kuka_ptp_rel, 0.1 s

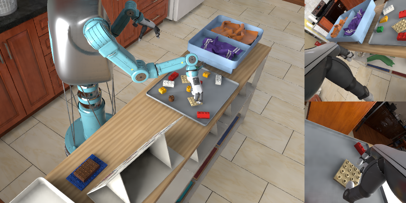R joints 39 -1 7 71 -42 -99 81, 529 -369 802, 0 1 -100, -8 -100 -1, 33, tips 16 14 109, 15 80 110, 6 43 75. L joints 22 -6 -35 131 -19 -115 24, 404 65 950, 0 0 -100, -100 0 0, 96, tips 15 12 123, 21 -106 124, 4 -106 125. Torso joints 310. Base. Camera -106 -1355 1915, 26 66 -71, 94 -33 3

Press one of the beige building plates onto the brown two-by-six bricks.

R: PTP_REL {A1 0.02, A2 0.02, A3 0.08, A4 -1.11, A5 -0.06, A6 0.75, A7 0.70}
R: GRIP(33.0)
